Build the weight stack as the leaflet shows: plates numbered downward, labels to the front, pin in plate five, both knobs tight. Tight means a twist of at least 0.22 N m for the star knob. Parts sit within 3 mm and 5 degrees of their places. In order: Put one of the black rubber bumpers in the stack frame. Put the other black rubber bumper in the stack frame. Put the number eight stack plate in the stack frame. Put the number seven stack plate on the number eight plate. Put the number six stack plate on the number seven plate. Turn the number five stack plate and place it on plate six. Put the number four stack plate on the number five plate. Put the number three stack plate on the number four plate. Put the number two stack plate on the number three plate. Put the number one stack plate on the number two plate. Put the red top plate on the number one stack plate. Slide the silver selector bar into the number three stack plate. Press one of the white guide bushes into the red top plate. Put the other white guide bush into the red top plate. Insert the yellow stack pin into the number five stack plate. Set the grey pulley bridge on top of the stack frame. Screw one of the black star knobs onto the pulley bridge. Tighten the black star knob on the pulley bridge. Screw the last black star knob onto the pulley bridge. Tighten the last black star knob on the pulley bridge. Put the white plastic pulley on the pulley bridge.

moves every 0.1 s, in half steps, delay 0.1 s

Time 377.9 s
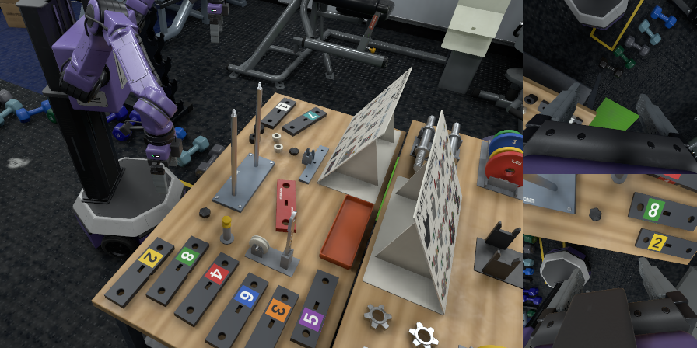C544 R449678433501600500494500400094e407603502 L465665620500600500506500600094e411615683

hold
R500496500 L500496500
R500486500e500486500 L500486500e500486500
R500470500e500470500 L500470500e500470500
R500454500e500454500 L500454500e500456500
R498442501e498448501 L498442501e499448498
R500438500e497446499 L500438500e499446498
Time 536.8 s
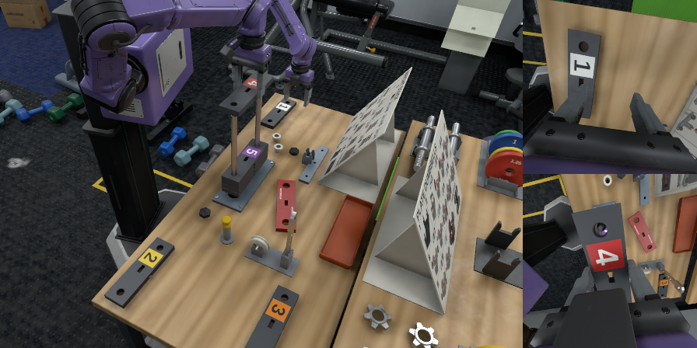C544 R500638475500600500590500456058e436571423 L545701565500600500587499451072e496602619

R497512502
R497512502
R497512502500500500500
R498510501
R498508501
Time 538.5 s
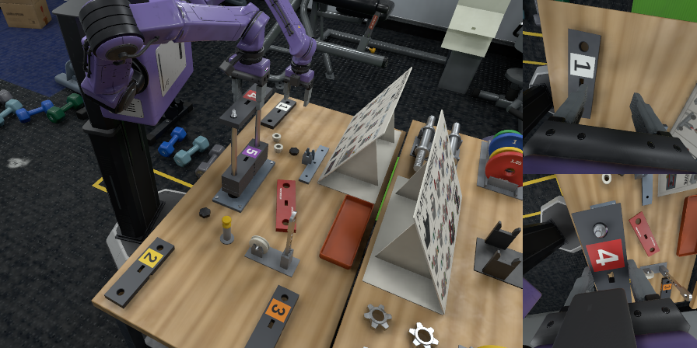C544 R500647475502600500590498456058e439573420 L545701565500600500587499451072e496602619

R498528501495500496500
R498532501496500493500
R498532501497500495500
R498536501497500495500
R498538501e518510499
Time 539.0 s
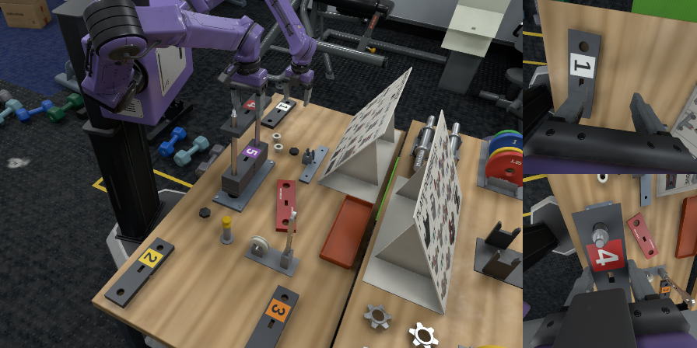C544 R500657475507600497590493457058e441574421 L545701565500600500587499451072e496602619

R500540500
R500544500499500498500
R500548500
R498550501
R500550500
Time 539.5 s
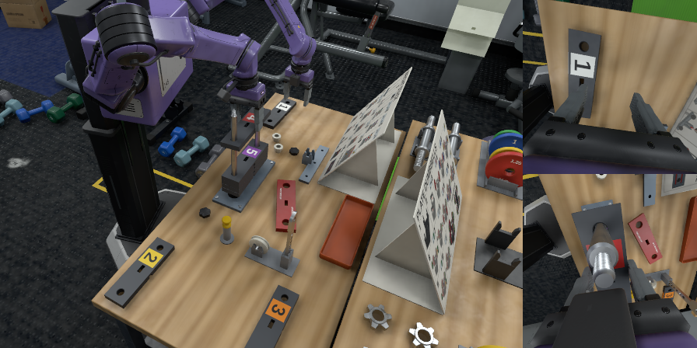C544 R500668475508600497590491457058e447577421 L545701565501600500587499451072e496602619

R500552500
R498550501
R498550501e531516510
R498550501
R498548501
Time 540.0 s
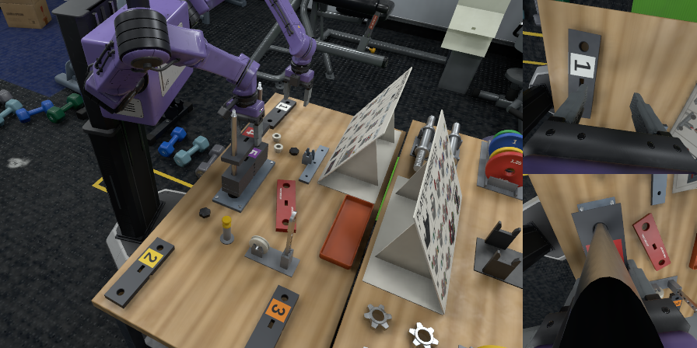C544 R500680475508600497590491457058e452579423 L545701565500600500587499451072e496602619

R498544501
R498534501
R500526500
R500516500
R500508500
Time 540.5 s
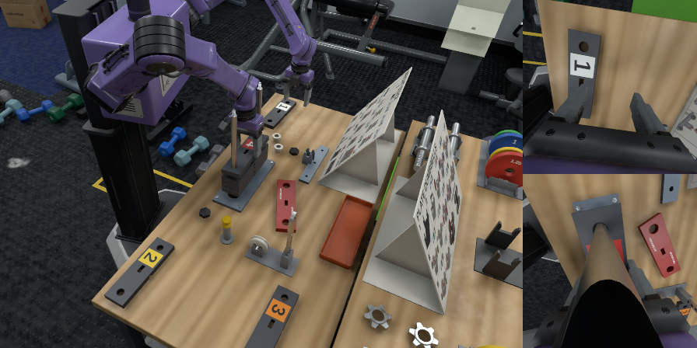C544 R500691475508600496590491457058e458583425 L545701565500600500587499451072e496602619

R500502500
hold
R500498500
hold
hold
R500506500499500498514
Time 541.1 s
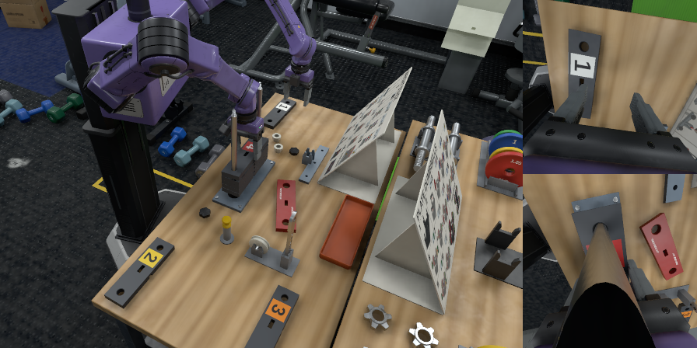C544 R500693475507600496590492457058e460583426 L545701565500600500587499451072e496602619

hold
hold
hold
hold
hold
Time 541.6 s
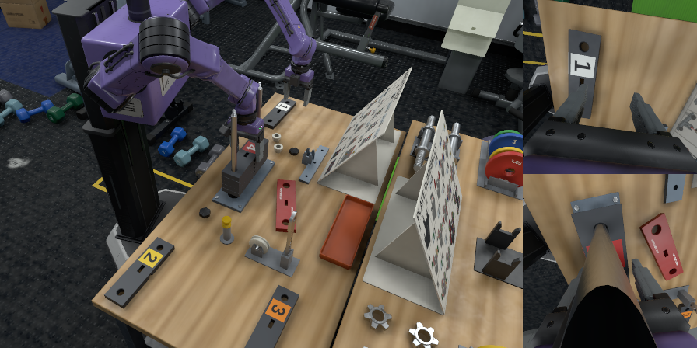C544 R500694475508600496590491457072e460583426 L545701565500600500587499451072e496602619

R500492500
R500484500
R498470501e481492488
R495456503
R493434504
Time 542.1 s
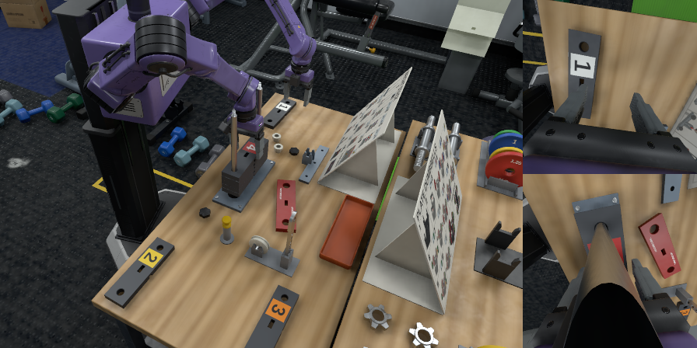C544 R500690475508600496590491457072e459582426 L545701565500600500587499451072e496602619

R492416507
R492398509e444470486
R492388509
R496380505
R500376500501500502500e445476488
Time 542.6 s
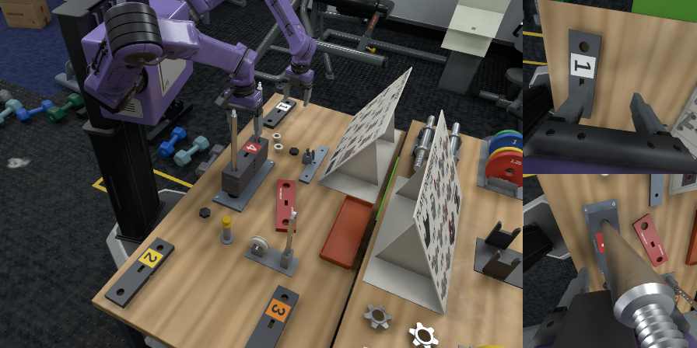C544 R498670477509600496590490457072e448577423 L545701565500600500587499451072e496603619

R507374492502500503500
R511376482504500507500
R517382469505500509500
R522394458506500510500e478500490
R522416441505500509500e486514476
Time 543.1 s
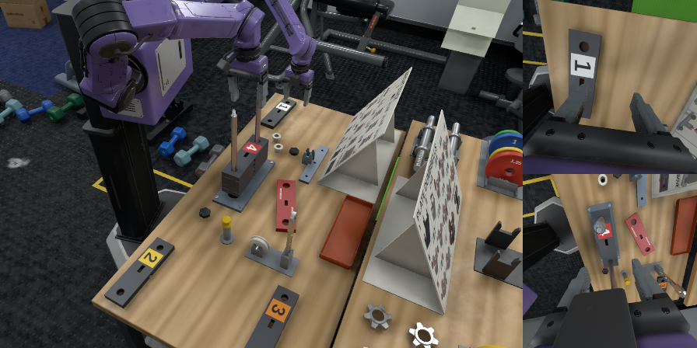C544 R501640473505600499590496457072e435573420 L545701565500600500587499451072e496602619

R521440424504500507500e492530458
R515470402
R511492383e480544445
R508506373499500503500
R507512372
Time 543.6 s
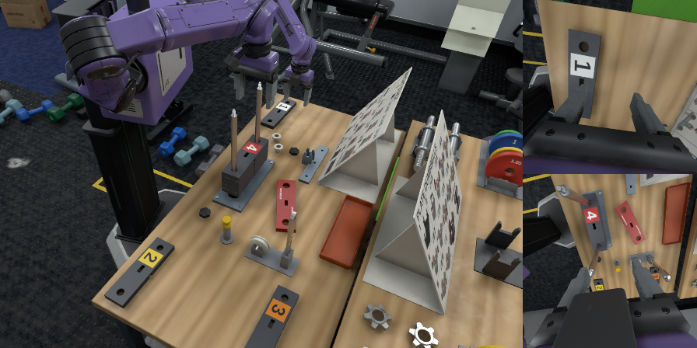C544 R504633451501600502590499457072e431581409 L545701565500600500587499451072e496603619

R507518372
R508524373e476550454
R505534375
R503544376
R501550377
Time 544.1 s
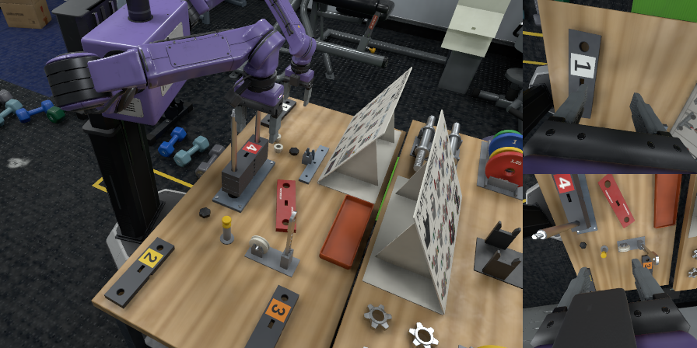C544 R506639424501600502590500457072e426592399 L545701565500600500587499451072e496602619

R502554379
R503556381e489556472
R503558381
R503558381
R503558381
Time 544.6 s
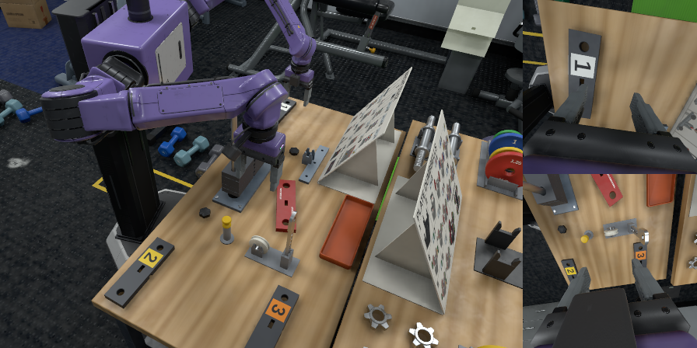C544 R507649400501600502590500457072e424601394 L545701565500600500587499451072e496603619

R507562388
R509568396497502499500
R515580406
R524590417
R530600428
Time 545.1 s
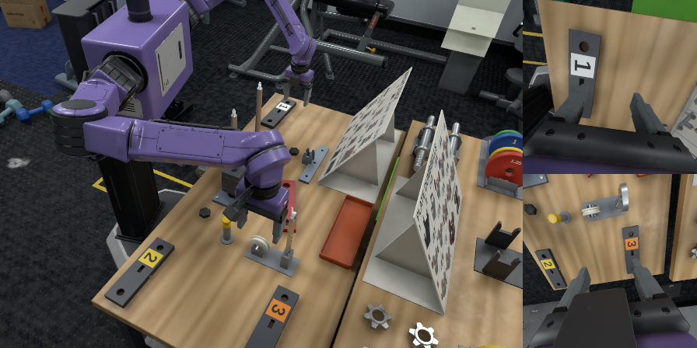C544 R510666375500600502590500457072e428608392 L545701565501600500587499451072e496602619

R535608436497502499500
R535610441
R535610443
R529606446
R522602453499502498500
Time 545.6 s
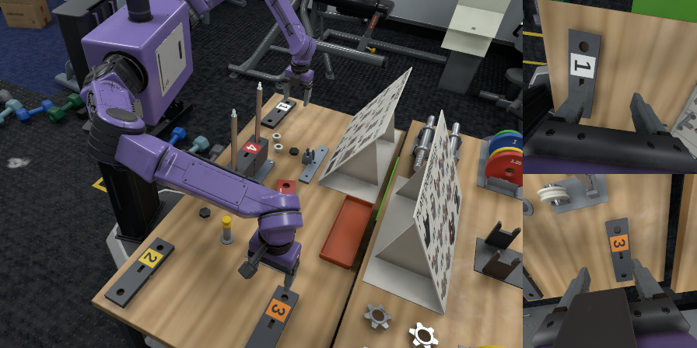C544 R517690362500600502590501456072e443615395 L545701565501600500587499451072e496602619

R513592463
R506584474
R500572479
R496562484
R496546489
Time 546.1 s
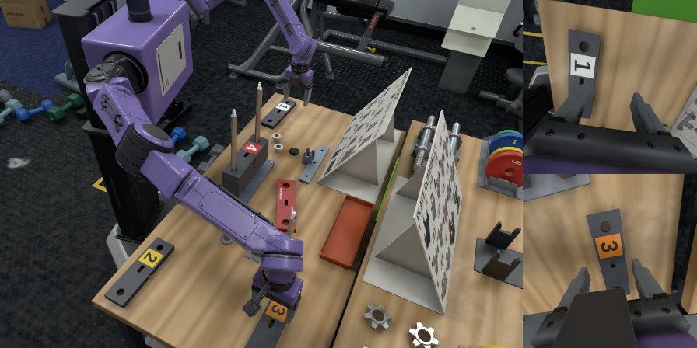C544 R518708356500600502589501455072e451626397 L545701565501600500587499451072e496602619

R498530492
R498516497
R499506498
hold
hold
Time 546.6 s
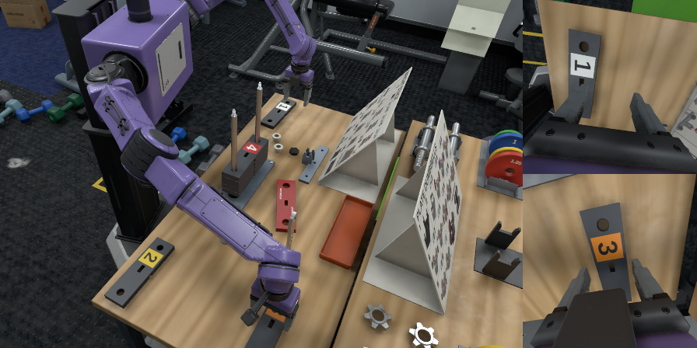C544 R518712355501600501589500455072e452628398 L545701565500600500587499451072e496602619

hold
hold
R502500499
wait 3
R501502502
R502504503
R502510503
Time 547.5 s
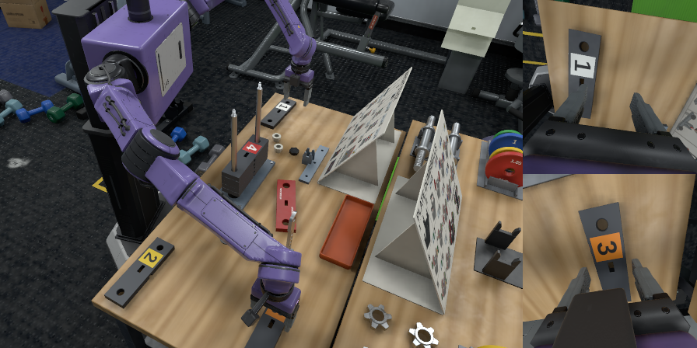C544 R518712355501600501589500455072e453628398 L545701565500600500587499451072e496602619

R502514503498498501500
R501520502
R501522502
R500524500
R500522500
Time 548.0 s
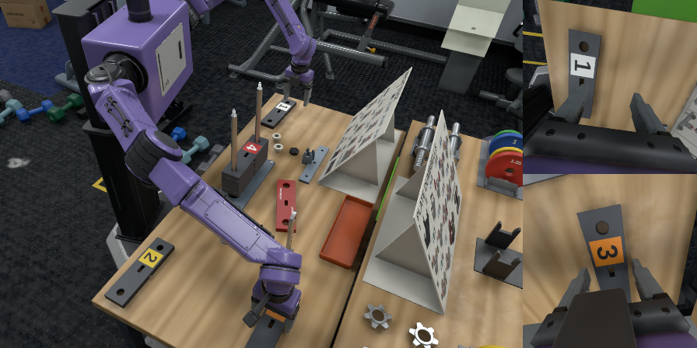C544 R519716356500600501590500456072e454631399 L545701565500600500587499451072e496602619

R500516500
R500510500
hold
hold
R500500500
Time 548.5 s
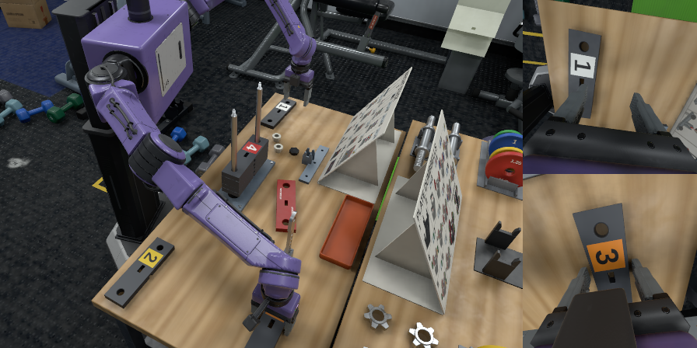C544 R519719356500600501590500456072e455632400 L545701565500600500587499451072e496602619

hold
hold
R500500500500500500460
R500500500500500500460
R500500500500500500460
R500500500500500500490
R500500500500500500490
R500500500500500500490
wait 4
R500494500
R500488500
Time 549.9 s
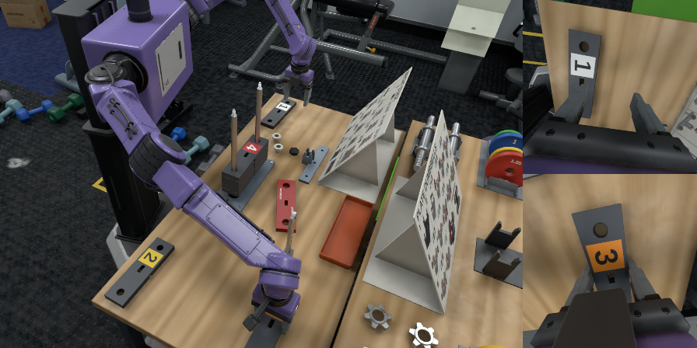C544 R519719355500600501590500456058e455632400 L545701565500600500587499451072e496603619

R500476500
R500460500
R498440504e476468486
R494424510
R488404516
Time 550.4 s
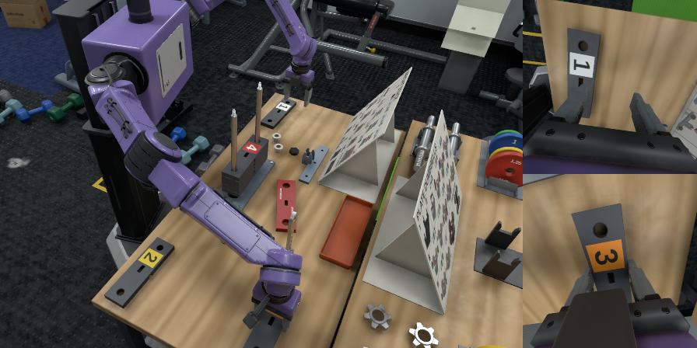C544 R519714355500600501590500456058e453629399 L545701565500600500587500451072e496603619

R481394520
R474386524
R468384530
R465380531e426458480
R465380531
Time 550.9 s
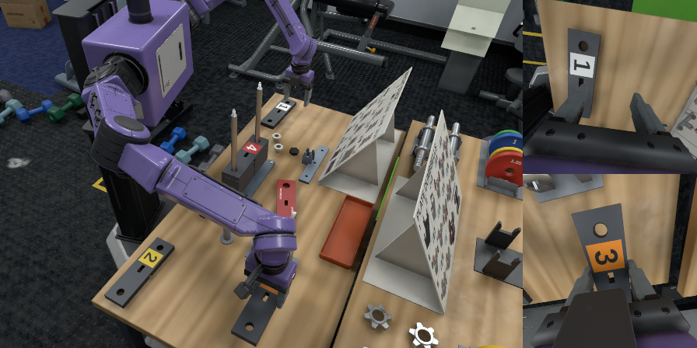C544 R513690361500600501590500455058e438615393 L545701565500600500587500451072e496603619

R466382533499498498500
R472386539
R477392552
R482402565500498500500
R489414582
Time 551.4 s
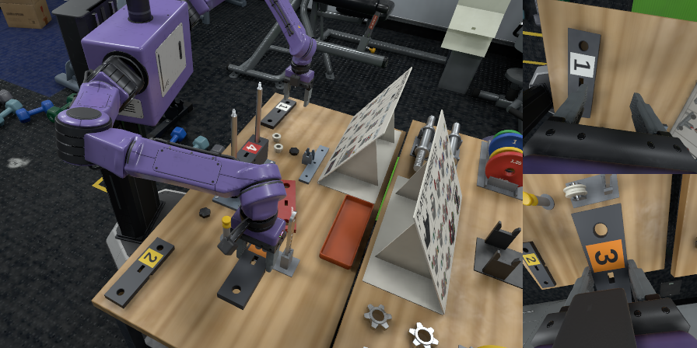C544 R507669368501600500590499456058e427611391 L545701565500600500587500451072e496602619

R496422594
R502428605
R506430607e500470509
R507432609
R505434610
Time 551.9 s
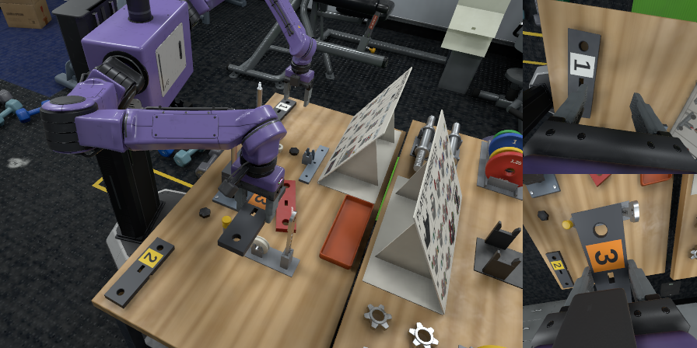C544 R506655389501600500590500456058e422605392 L545701565500600500587500451072e496602619

R505436610
R505434610
R506434612
R505434610
R503438611
